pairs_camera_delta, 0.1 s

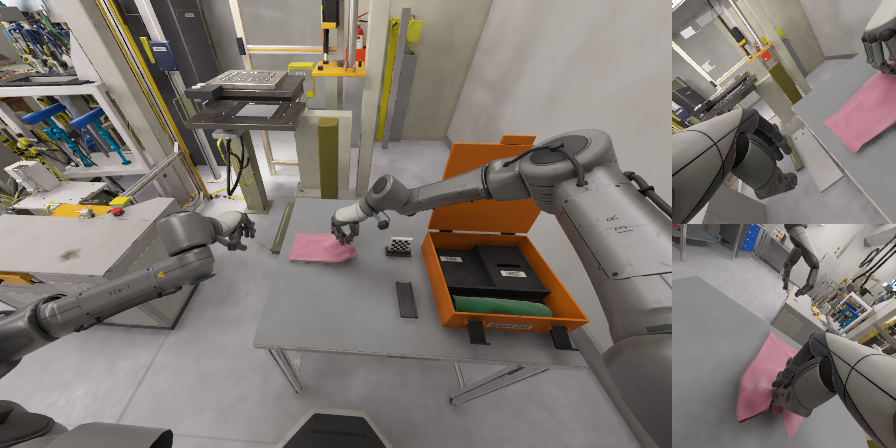R 24 54 747, -4 71 71, -99 -14 8, 0, tips 16 38 134, 24 52 135, 6 53 135, -11 51 132. L -271 50 679, 2 58 81, -13 81 -57, 27, tips 15 -29 134, 25 -72 135, 6 -72 135, -11 -72 132. Base. Camera 1449, 0 -71 -70

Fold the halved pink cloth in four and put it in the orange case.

R: position x=-1 y=-2 z=-1 rotation rx=-0.1 ry=+0.0 rz=+0.0 thumb thumb_x=+2 thumb_y=+17 thumb_z=-6 index index_x=-2 index_y=-10 index_z=-4 middle middle_x=+0 middle_y=-6 middle_z=-3 ring ring_x=+0 ring_y=+0 ring_z=+0 | L: position x=+0 y=+0 z=+0 grip=+1 thumb thumb_x=+0 thumb_y=+0 thumb_z=+0 index index_x=+0 index_y=+0 index_z=+0 middle middle_x=+0 middle_y=+0 middle_z=+0 ring ring_x=+0 ring_y=+1 ring_z=+0 | base forward=+0 left=+0 turn_left=+0.0
